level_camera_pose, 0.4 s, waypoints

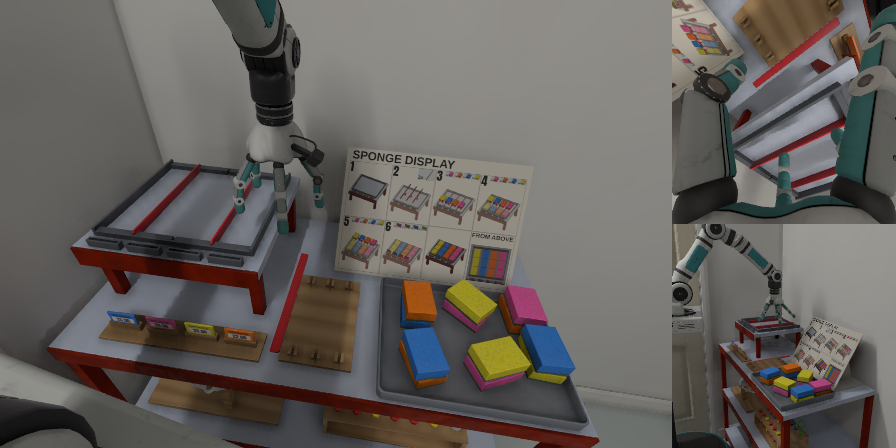R -90 353 525, 0 100 0, -99 0 14, 136, tips 0 -76 149, 112 -36 130, 45 62 150, -44 61 149, -113 -37 129. Base. Camera 596, 3 62 78, 100 -5 0
R477588381500600500401500514136t500500500i500500500m500500500r500500500l500500500 B500500500

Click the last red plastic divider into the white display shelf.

R477588381499600500401499514158t500487497i502499498m508510497r490512497
